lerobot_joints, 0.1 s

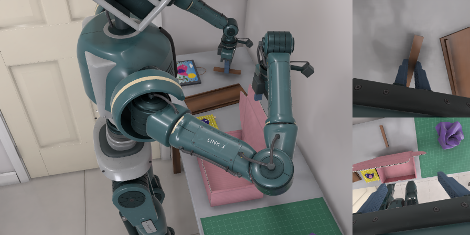R joints 83 51 -58 122 -79 115 -108, 362 -207 386, 0 0 -100, 0 -100 0, 110. L joints 74 53 -111 67 95 -55 -15, 484 426 36, 0 0 -100, -49 -87 0, 15. Torso joints 504. Base. Camera -36 -935 1141, 15 71 -69, 97 -23 -3
{"right_j1.pos": 83.1, "right_j2.pos": 50.6, "right_j3.pos": -57.9, "right_j4.pos": 121.5, "right_j5.pos": -79.2, "right_j6.pos": 115.0, "right_j7.pos": -107.9, "right_grip.pos": 100, "left_j1.pos": 73.9, "left_j2.pos": 53.1, "left_j3.pos": -111.4, "left_j4.pos": 66.8, "left_j5.pos": 94.6, "left_j6.pos": -54.9, "left_j7.pos": -15.1, "left_grip.pos": 14, "t1.pos": 503.8, "forward.pos": 0.0, "left.pos": 0.0, "turn_left.pos": 0.0}

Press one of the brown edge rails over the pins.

{"right_j1.pos": 83.1, "right_j2.pos": 50.6, "right_j3.pos": -57.8, "right_j4.pos": 121.5, "right_j5.pos": -79.2, "right_j6.pos": 115.0, "right_j7.pos": -107.9, "right_grip.pos": 100, "left_j1.pos": 75.2, "left_j2.pos": 55.3, "left_j3.pos": -111.3, "left_j4.pos": 69.6, "left_j5.pos": 93.7, "left_j6.pos": -56.0, "left_j7.pos": -13.8, "left_grip.pos": 0, "t1.pos": 503.8, "forward.pos": 0.0, "left.pos": 0.0, "turn_left.pos": 0.0}
